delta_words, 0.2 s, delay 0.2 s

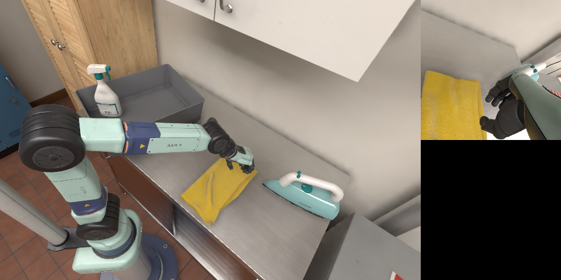R 156 691 469, 0 100 -1, 96 0 29, 26, tips 15 26 124, 21 68 125, 4 68 125, -13 68 122, -28 70 109. Camera 807, 6 76 65, 100 -8 0

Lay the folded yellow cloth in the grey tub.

R right 25 down 6 away 52 ccw 21 open 1t500499500i500500500m500501500r500501500l500500500
